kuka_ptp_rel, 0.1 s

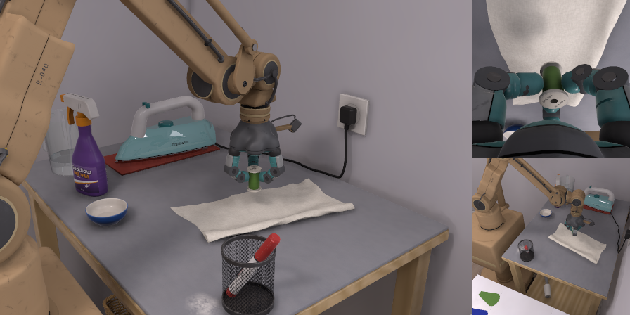R joints -10 32 131 0 90 139, 565 100 944, -1 0 -100, -62 -79 0, 24, tips 0 -21 109, 21 12 109, -20 11 110. Torso joints 80. Camera -31 -618 1355, 57 74 -37, 79 -61 0

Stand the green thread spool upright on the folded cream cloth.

PTP_REL {A1 0.10, A2 1.54, A3 1.17, A4 0.00, A5 0.00, A6 -0.11}
GRIP(9.3)
